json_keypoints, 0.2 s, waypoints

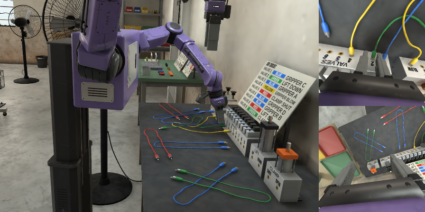R 391 -163 459, 0 0 -100, 0 100 0, 94. L 517 285 66, 28 4 -96, -16 99 0, 23. Base. Camera 305 -1079 541, -6 95 -30, 100 8 5
{"right": {"points": [390.8, -163.1, 578.9, 391.1, -220.0, 458.9, 390.9, -106.0, 458.9]}, "left": {"points": [483.4, 279.9, 181.0, 513.0, 306.6, 65.7, 520.0, 263.8, 65.8]}, "base": [0.0, 0.0, 0.000]}

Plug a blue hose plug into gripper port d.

{"right": {"points": [390.8, -162.6, 578.7, 391.1, -219.4, 458.7, 390.8, -105.4, 458.8]}, "left": {"points": [458.4, 232.1, 208.7, 487.2, 258.3, 93.2, 494.0, 216.4, 93.2]}, "base": [0.1, 0.0, 0.000]}
